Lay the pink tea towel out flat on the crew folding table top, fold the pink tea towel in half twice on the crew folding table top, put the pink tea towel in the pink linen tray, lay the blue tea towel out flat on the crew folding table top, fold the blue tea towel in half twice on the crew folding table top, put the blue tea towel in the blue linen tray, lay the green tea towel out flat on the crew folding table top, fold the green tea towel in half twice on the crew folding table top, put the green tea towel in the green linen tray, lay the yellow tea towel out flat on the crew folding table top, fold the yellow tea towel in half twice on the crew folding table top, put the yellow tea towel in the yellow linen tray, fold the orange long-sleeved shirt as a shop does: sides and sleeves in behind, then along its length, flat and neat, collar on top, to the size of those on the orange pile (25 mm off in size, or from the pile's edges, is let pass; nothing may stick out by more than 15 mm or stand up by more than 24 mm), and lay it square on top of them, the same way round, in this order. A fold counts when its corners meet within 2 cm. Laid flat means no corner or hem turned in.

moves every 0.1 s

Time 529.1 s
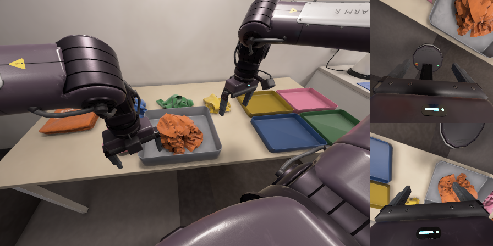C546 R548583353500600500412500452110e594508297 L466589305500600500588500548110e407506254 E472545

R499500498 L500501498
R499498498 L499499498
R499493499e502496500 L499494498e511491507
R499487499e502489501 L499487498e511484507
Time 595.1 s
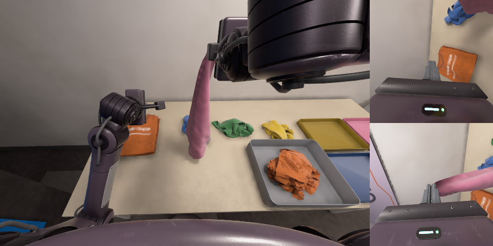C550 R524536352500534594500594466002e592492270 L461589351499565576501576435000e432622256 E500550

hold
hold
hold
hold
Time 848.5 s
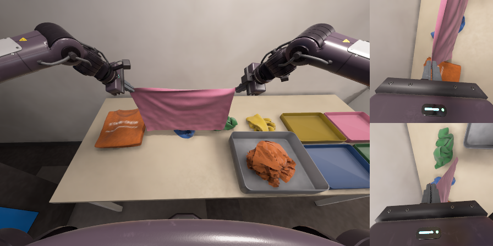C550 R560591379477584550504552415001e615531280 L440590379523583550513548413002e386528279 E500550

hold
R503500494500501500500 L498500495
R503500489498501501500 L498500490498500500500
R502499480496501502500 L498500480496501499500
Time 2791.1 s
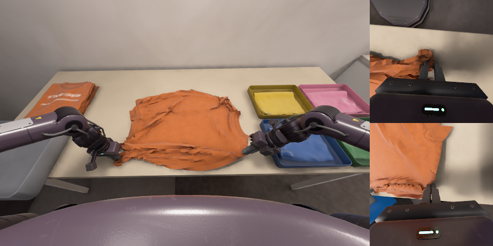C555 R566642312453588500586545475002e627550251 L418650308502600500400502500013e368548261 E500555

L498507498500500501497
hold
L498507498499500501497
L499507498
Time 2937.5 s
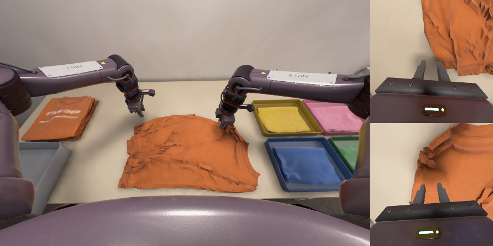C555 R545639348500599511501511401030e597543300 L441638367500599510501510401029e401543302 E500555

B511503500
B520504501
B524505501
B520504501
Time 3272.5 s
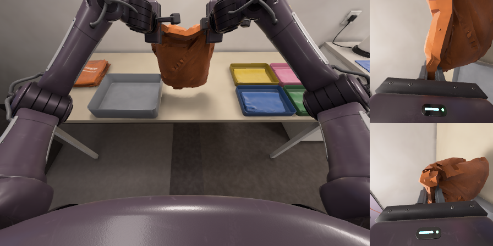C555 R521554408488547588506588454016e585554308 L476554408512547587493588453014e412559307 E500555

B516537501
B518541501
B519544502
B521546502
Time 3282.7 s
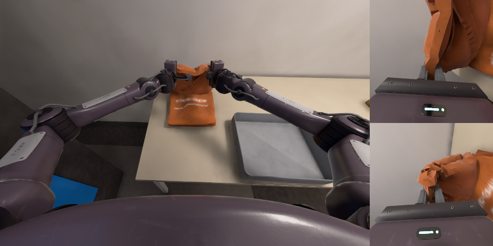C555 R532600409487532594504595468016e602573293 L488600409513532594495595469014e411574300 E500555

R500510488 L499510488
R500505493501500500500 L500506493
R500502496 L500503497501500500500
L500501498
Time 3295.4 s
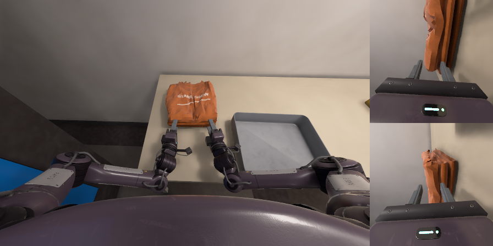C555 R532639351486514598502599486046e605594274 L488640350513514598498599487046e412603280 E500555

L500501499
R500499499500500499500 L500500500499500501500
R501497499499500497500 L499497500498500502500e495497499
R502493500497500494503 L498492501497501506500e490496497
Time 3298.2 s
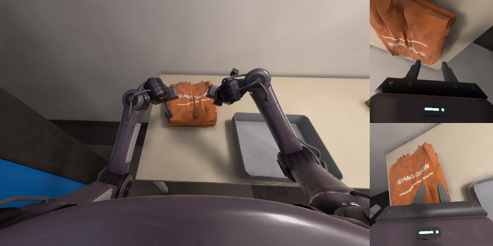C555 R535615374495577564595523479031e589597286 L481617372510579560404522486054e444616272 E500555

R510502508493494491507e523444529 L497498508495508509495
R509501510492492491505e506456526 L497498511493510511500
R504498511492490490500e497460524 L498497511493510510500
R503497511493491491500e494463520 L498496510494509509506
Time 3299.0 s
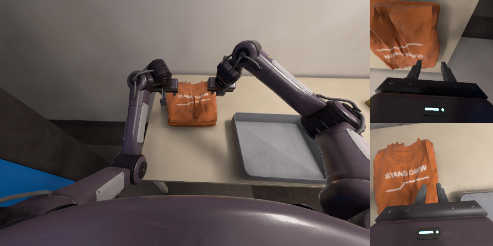C555 R539614381502587550600500495026e594569301 L480615379503588547400500505050e455608283 E500555

hold
R500501499
hold
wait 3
B501500500
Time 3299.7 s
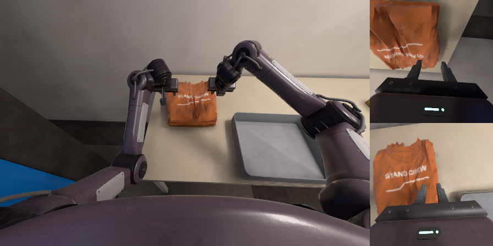C555 R539615381502587550600500495026e594569301 L480615379503588547400500505050e455608283 E500555

B502500500
B504500500
B505500500
B506500500
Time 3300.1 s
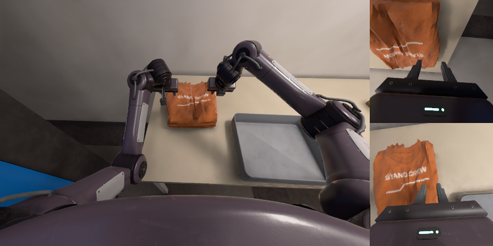C555 R539615381502587550600500495026e594569300 L480615379503588547400500505050e455608283 E500555

B506500500
B507500500
B508500500
B509500500
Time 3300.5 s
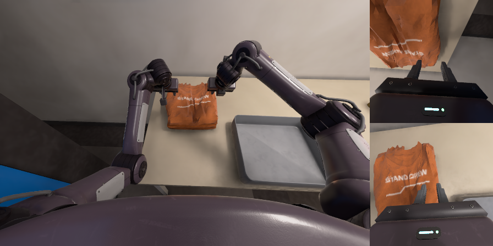C555 R539614381502587550600500495026e594569300 L480615379503588547400500505050e455608283 E500555

B509500500
B510500500
B510500500
B510500500
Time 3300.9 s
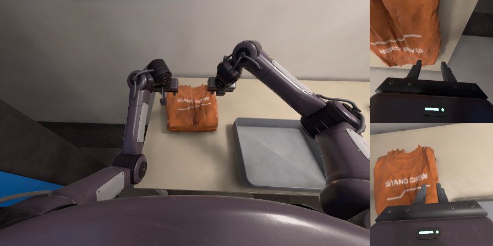C555 R539615381502587550600500495026e594569300 L480615379503588547400500505050e455608283 E500555

B511499500
B511499500
B510500500
B510500500
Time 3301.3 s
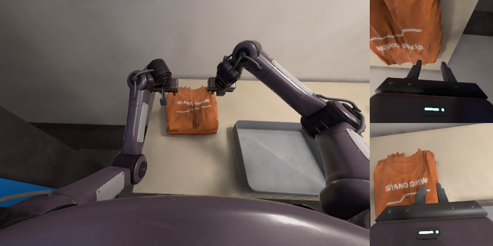C555 R539615381502587550600500495026e593569300 L480615379502588547400500505050e455608282 E500555

B510500500
B509500500
B509500500
B508500500
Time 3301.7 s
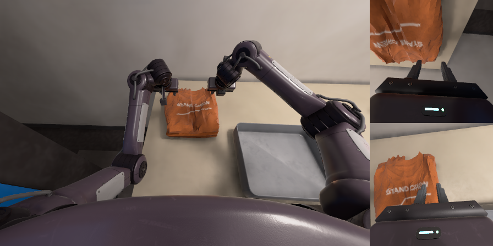C555 R539615381502587550600500495026e594569300 L480615379503588547400500505050e455608283 E500555

B507500500
B506500500
B506500500
B505500500
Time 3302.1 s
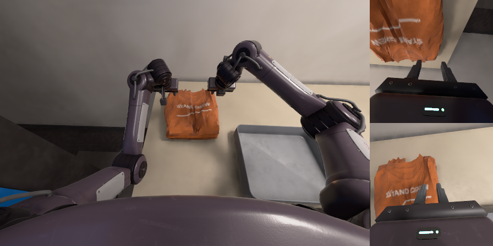C555 R539615381502587550600500495026e594569300 L480615379503588547400500505050e455608283 E500555

B504500500
hold
hold
hold
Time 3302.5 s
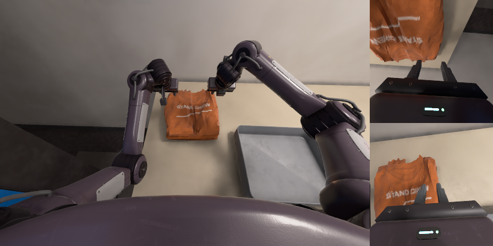C555 R539615381502587550600500495026e594569300 L480615379503588547400500505050e455608283 E500555

hold
hold
hold
hold
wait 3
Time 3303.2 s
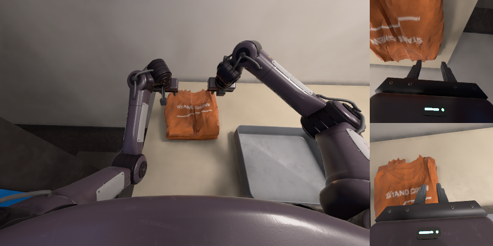C555 R539615381502587550600500495026e594569301 L480615379503588547400500505050e455608283 E500555

hold
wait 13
Le503495506
hold
Le506491509
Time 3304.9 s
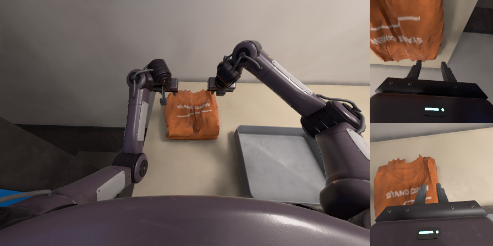C555 R539615381502587550600500495026e594569301 L480615379503588547400500505050e456607284 E500555

Le508489511
Le508489510
hold
hold
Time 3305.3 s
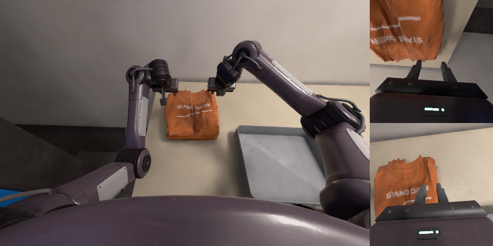C555 R539615381502587550600500495026e594569301 L480615379503588547400500505050e459605286 E500555

hold
R499504504499500500500e496494504 L501504505499500500497
R498509511498500500504e493489507 L503509512499500500493
R496513517498500500500e489485510 L503513519499500500500e475490517
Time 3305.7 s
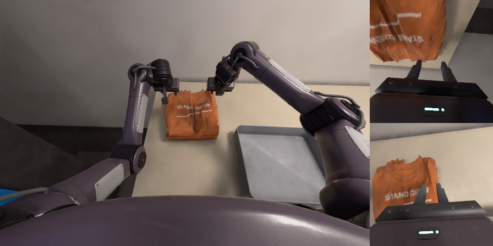C555 R539618385502588548600500495026e592567302 L481618383502589546400500505050e455603289 E500555

R495514521498500500500e485488512 L503517523498500500488e476487518
R495514522498500500500 L504518524
R495514521497500500503 L505518523499500500496
R496515521497500500500 L505518523498500500500
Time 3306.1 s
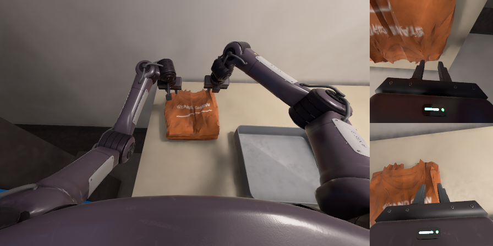C555 R537624394503590544600500495030e585564306 L483625394502590543400499505034e446596296 E500555

R496515521498500501500 L505518524498500499496
R497515520498500500500 L506517524499500499500
R498515518498500500500 L505517522
R498514512499500500504 L504515514500500500500
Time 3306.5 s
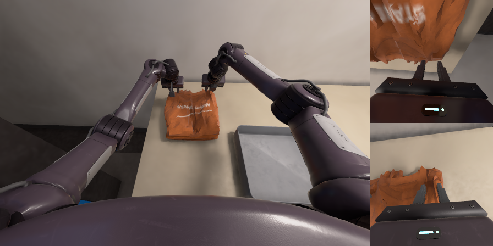C555 R536630403502591541600500495029e573563310 L485633404502592540400500504030e446586303 E500555

R499514504 L502513506
R500514501 L502512502
R500515501 L501513501
R499515502500500500503 L500513501
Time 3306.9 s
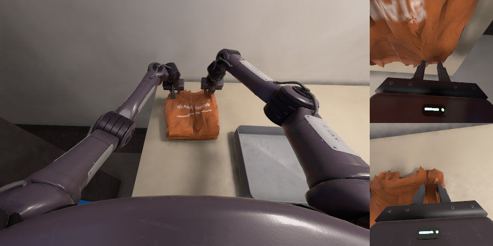C555 R536637405502591541600500495033e569565311 L486638406502592540400500504030e448584304 E500555

R499515502500500500497 L500513502
R500515501 L500512502
R500516500 L500511501
R501513498 L500510498
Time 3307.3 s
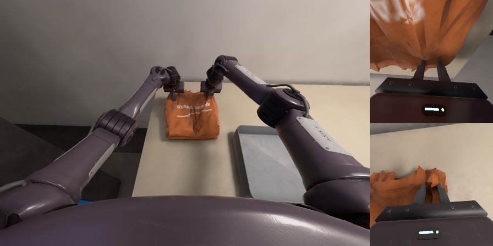C555 R536643406502591540600500495030e565567311 L486644407502591540400500504030e449582305 E500555

R500508496 L500507496
R500505494 L499504494
R500504491 L499503492
R500504489 L499503491
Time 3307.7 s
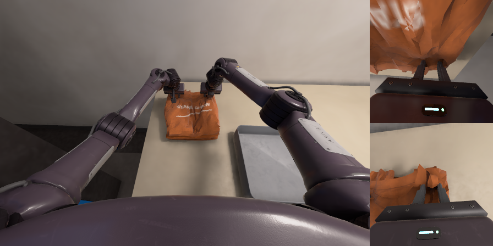C555 R536644405502591541600500495030e568568310 L486645405502591541400500504030e448585304 E500555

R500503488 L499502491
R500498489 L499497491
R500493490 L499492492
R499485492 L499485494
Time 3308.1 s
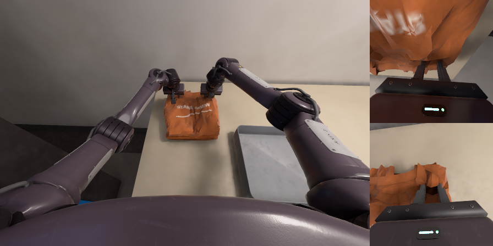C555 R536642401502591541600500495030e572569309 L486642403502591541400500504030e446588302 E500555

R500478495 L498479496
R500476496 L498476496e503497501
R500477496 L499478496
R500480496 L500482495
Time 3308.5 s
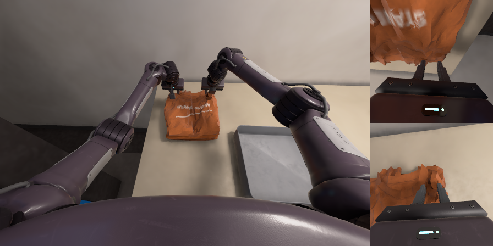C555 R535632400502591541600500495030e575565309 L485633401502591541400500504030e446589302 E500555

R501486497 L500486496
R500492498 L500493497
hold
hold
hold
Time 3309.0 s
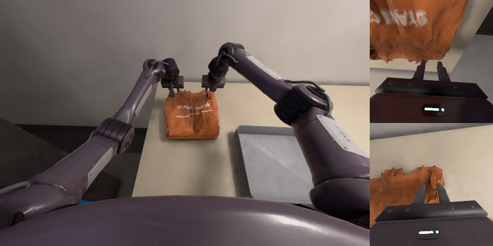C555 R536629400502591541600500495030e576563309 L485630401502591541400500504030e446588302 E500555

hold
hold
L499500498
R500501498
L499500498
R501500498
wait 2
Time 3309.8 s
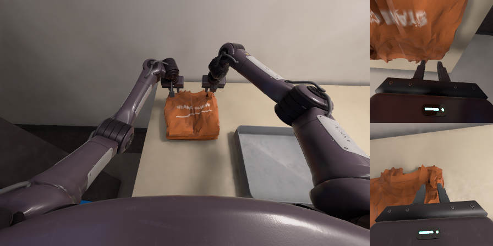C555 R536629400502591541600500495030e576564309 L485630401502591540400500504030e446589302 E500555

R500498495501500500500 L499498495500500500504
R501494490502500500503 L498495490501500500507
R502489484502500500500 L497489482502500500500
R503485478503500500500 L496484474502500500513
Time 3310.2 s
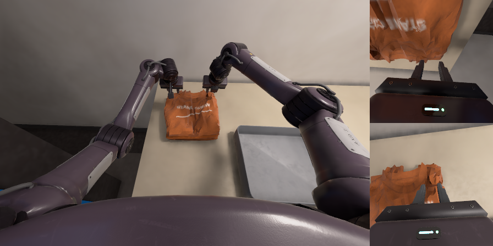C555 R536625395502590543600500495030e581564307 L484626395502591542400500504043e445592299 E500555

R504483475504500500500 L495482470502500500500
R505483474504500500494 L494481469503500500506
R505483475503500500500e520491492 L492482471503500500500
R504485476503500500500e518483494 L492484473502500500500
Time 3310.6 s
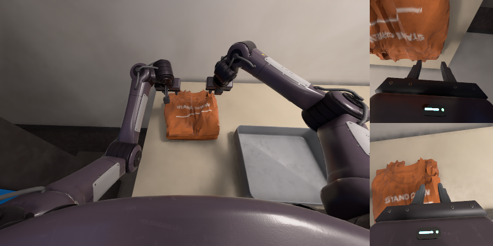C555 R539617385502587549600500495033e592563303 L481618383502589546400500505049e451602290 E500555

R502489482e513484496 L493489480e523511485
R501495488501500499500e506490498 L496494487
R500498495e501494500 L497497494
L498501498500500500504
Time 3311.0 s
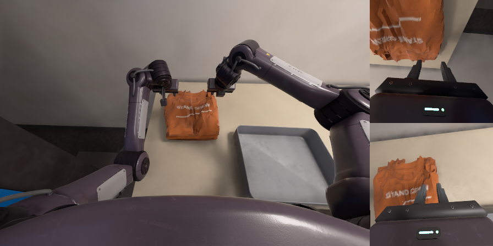C555 R539615381503586550600500495026e596559302 L480615379502588547400500505049e457606285 E500555

hold
hold
hold
L500500498500500500497
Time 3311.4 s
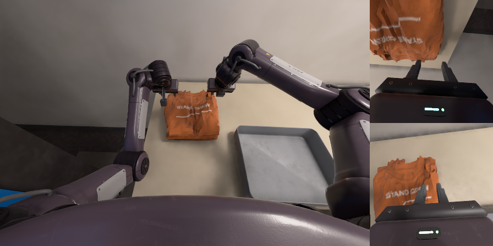C555 R539615381503587550600500495026e596559301 L480616379502588547400500505053e457606285 E500555

hold
hold
R501500495500501501500 L500500499500500500507
R504500490499503502500e505493498
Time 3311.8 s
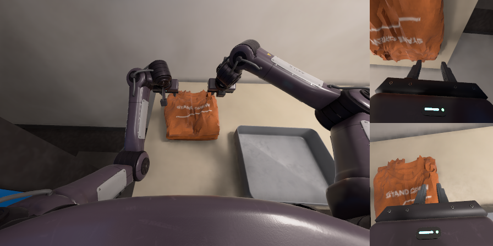C555 R540615379502587550600501494026e597559301 L480616379502589546400500505050e458606285 E500555

R509499480497506503500e509485496
R513497471495509504500e513481493
R515497464494511504500e515480491
R515498461494512505500e517480488
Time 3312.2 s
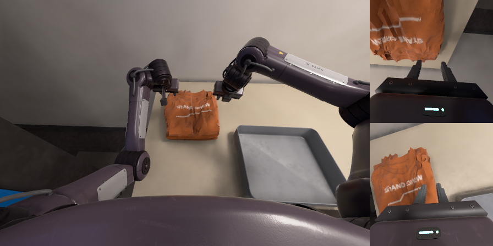C555 R545613367504590543598506480026e603551298 L480615379502589546400500505050e458606285 E500555

R516498460493512505500e517480485 Le498497503
R516497462493512505500e516478484
R516498462493512505500e516481483 Le499500503
R516498463494512505500e516483481
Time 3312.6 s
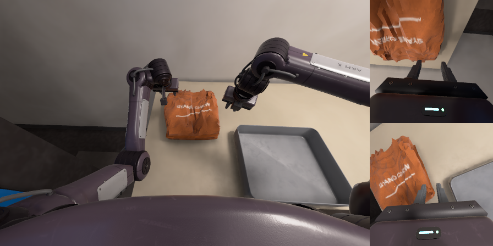C555 R553612350503594534592511462026e611543290 L480615379502589546400500505050e458607285 E500555

R515498464494512505500e515483480
R513499467494511505500e513486480
R509498476496507503500e509489486 L499501499
R505498486497504502500e503492493
